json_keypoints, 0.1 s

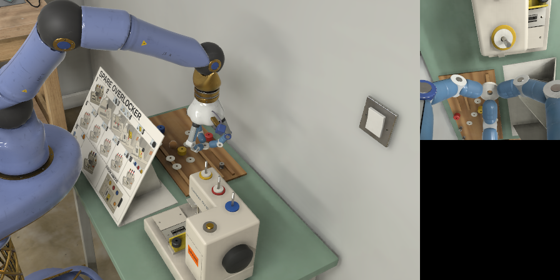R 410 -319 259, 1 0 -100, -63 78 0, 18, tips 0 -18 132, 16 9 132, -13 7 133. Base. Camera -288 -1024 1037, 57 56 -61, 72 -69 4
{"arm": {"points": [409.1, -319.3, 379.1, 421.9, -333.6, 259.1, 397.9, -303.8, 259.1], "thumb": [0.0, -18.3, 132.5], "index": [15.6, 9.0, 132.4], "middle": [-13.1, 7.5, 132.5]}, "base": [0.0, 0.0, 0.000]}

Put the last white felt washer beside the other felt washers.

{"arm": {"points": [390.9, -364.9, 399.8, 397.9, -374.6, 279.9, 384.2, -355.7, 279.8], "thumb": [0.0, -13.9, 129.9], "index": [9.1, 5.2, 128.1], "middle": [-6.8, 4.1, 128.2]}}
